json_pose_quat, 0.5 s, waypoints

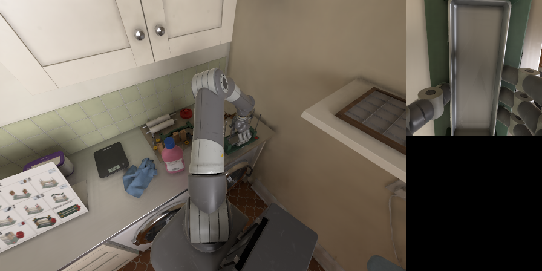R 275 -569 44, -2 0 -100, -95 31 2, 56, tips 0 -40 175, 30 39 178, 0 39 178, -30 39 178. Base. Head -49 49. Camera -9 98 861, 43 -49 -76, -75 -66 0
{"arm": {"position": [0.275, -0.569, 0.044], "rotation": [0.008, 0.586, -0.810, -0.008], "gripper": 0.056, "thumb": [0.000, -0.040, 0.175], "index": [0.030, 0.039, 0.178], "middle": [0.000, 0.039, 0.178], "ring": [-0.030, 0.039, 0.178]}, "base": [0.000, 0.000, 0.000], "head": [-0.849, 0.860]}

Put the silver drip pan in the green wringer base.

{"arm": {"position": [0.275, -0.570, 0.038], "rotation": [0.008, 0.586, -0.810, -0.006], "gripper": 0.041, "thumb": [0.000, -0.010, 0.166], "index": [0.030, 0.022, 0.174], "middle": [0.000, 0.023, 0.174], "ring": [-0.030, 0.021, 0.174]}, "head": [-0.847, 0.861]}
